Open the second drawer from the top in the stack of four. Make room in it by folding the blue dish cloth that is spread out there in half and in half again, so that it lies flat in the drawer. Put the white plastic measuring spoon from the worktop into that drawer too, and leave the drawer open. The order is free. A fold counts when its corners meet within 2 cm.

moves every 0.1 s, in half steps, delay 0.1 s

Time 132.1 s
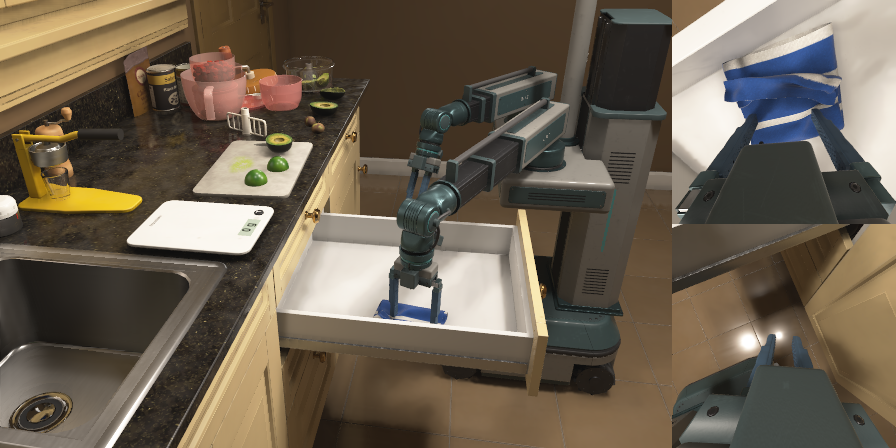C529 R550692621473591468423500563024e586635658 L536698501500600500415500552080e552635521

L482496470
L484496475
L490496485
L497496495
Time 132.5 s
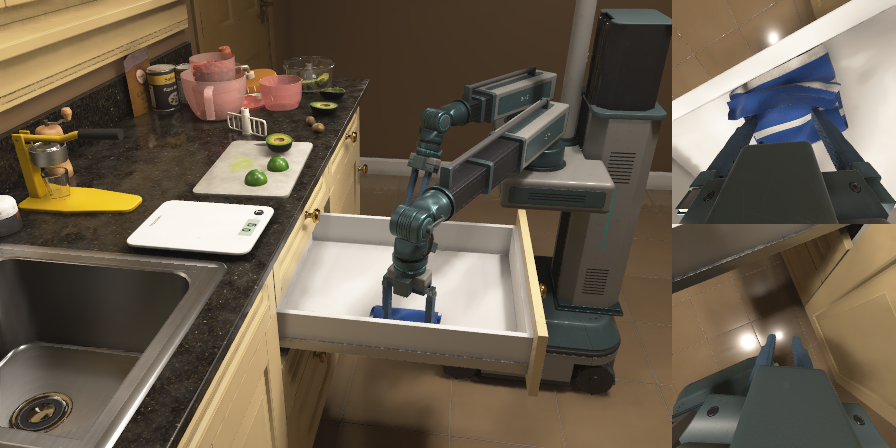C529 R550692621473591468423500563024e586635658 L532698495500600500415500552080e547635515

hold
hold
L507496510
L513496520
L517496528
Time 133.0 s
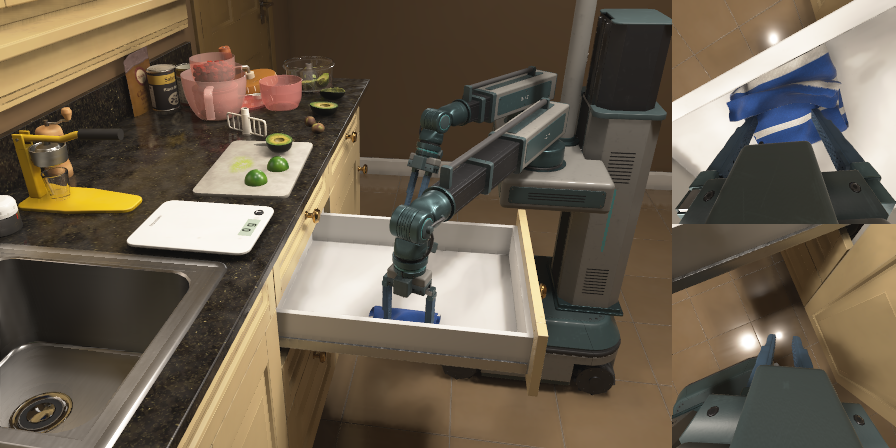C529 R550692621473591468423500563024e586635658 L533698496500600500415500552080e547635514

L518496530
L520496533
L520496533
L519496528
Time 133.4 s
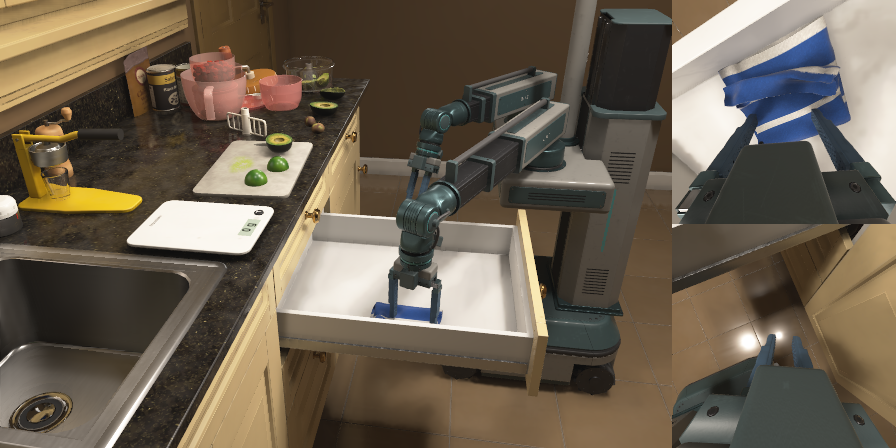C529 R550692621473591468423500563024e586635658 L537698502500600500415500552080e551635521

L516496523
L508496515
hold
hold
